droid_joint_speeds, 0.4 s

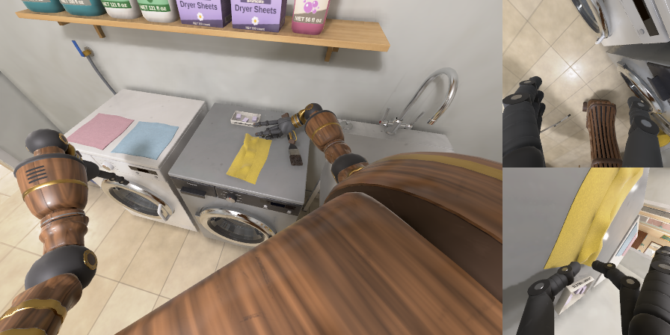R joints 34 36 47 81 -79 -112, 668 -451 56, 46 64 -62, -5 71 70, 16, tips 0 -18 145, 23 101 131, 0 16 146, -23 103 129. L joints 49 0 57 0 -106 90, 699 237 90, 0 0 -100, 0 -100 0, 126, tips 0 76 145, 23 -74 147, 0 -74 147, -23 -74 147. Torso joints 807. Camera 116 -39 675, 54 -32 -78, -51 -86 0

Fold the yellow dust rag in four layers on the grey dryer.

[-0.15, 0.14, 0.44, 0.05, -0.03, 0.36, 0.75, 0.000, -0.013, 0.000, 0.000, 0.002, -0.003, 0.000, 0.014, 0.000, 0.000, 0.000, 0.000, 0.00, 0.00, 0.00, 0.00, 0.00, 0.00, 0.00, 0.000, 0.000, 0.000, 0.000, 0.000, 0.000, 0.000, 0.000, 0.000, 0.000, 0.000, 0.000, 0.000]
